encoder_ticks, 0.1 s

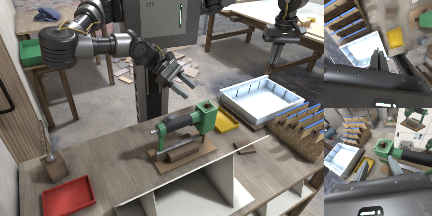R joints 89 29 -101 137 -37 -54 -50, 463 -10 229, 57 62 -53, 69 -71 -9, 56. L joints 134 36 -126 108 -72 30 130, 500 304 327, 0 0 -100, -42 -91 0, 3. Torso joints 756. Base. Camera 1093 -322 687, -75 25 -61, 31 95 1
3059,2376,896,3612,1626,1429,1476,56,3568,2459,610,3272,1229,2390,3531,3,756,0,0,2048

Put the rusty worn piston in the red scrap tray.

2847,2450,1035,3557,1850,1451,1034,56,3568,2459,610,3272,1229,2390,3531,0,756,0,0,2048
